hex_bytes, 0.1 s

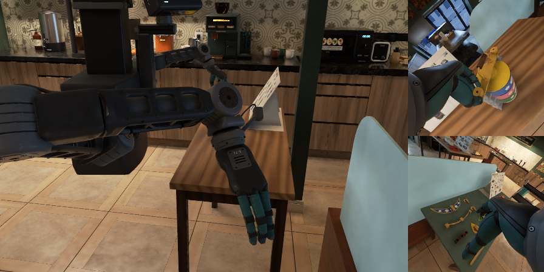R 96 385 546, 14 99 5, 27 1 -96, 96, tips 15 -12 123, 21 106 124, 4 106 125, -13 107 122. L 75 459 1741, 0 100 0, -91 0 42, 23, tips 14 -27 125, 24 -65 125, 6 -65 125, -10 -43 56. Base. Camera 1438, 0 38 93, 100 0 0

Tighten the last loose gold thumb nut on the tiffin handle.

80080080080080080000080080080080080080080080080080080080080C8098087F78005E4AB07FE8278048037EF8038007E77FF80080D80E800800800
